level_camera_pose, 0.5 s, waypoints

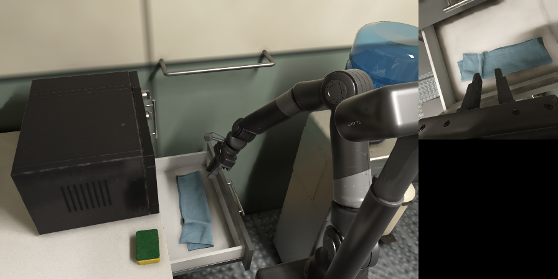R 42 948 914, -49 87 -8, -16 0 99, 26. Camera 1824, 3 65 76, 100 -4 0
R510737478451587492484500599026

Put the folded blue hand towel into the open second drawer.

R495773453450587501502500600026
